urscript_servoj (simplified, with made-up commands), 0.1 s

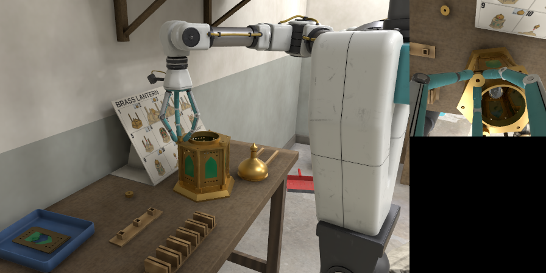R joints 96 47 -90 112 93 -92 166, 558 -188 178, 0 0 -100, -19 -98 0, 19, tips 0 -15 199, 13 8 199, -15 8 199. Torso joints 352. Base. Camera -82 499 511, 59 -74 -33, -79 -62 -1
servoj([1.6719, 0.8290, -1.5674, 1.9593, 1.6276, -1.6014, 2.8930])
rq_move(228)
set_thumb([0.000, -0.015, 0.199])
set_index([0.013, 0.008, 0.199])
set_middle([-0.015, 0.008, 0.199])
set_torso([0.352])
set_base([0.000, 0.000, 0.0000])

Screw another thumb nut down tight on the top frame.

servoj([1.6720, 0.8277, -1.5693, 1.9619, 1.6206, -1.6029, 2.8790])
rq_move(249)
set_thumb([0.000, -0.013, 0.198])
set_index([0.010, 0.007, 0.198])
set_middle([-0.011, 0.006, 0.198])
set_base([0.000, 0.000, 0.0003])
